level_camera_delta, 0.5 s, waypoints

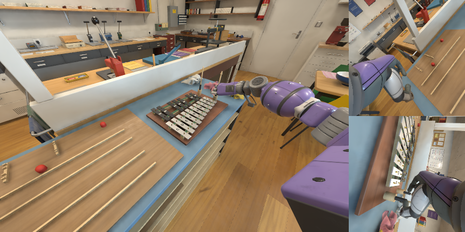R 262 339 627, -1 51 86, -100 0 -1, 16, tips 17 25 106, 17 69 108, 6 44 74, -10 40 66. L -525 165 -4, 0 100 0, 43 0 -90, 16, tips 17 -25 107, 18 -69 108, 6 -44 74, -10 -41 66. Base. Head -26 40. Camera 428, 0 64 77, 100 0 0

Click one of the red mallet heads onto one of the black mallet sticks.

R500490473500500500499t500500500i500500500m500500500r500500500 L500500500t500500500m500500500r500500500 B500500500
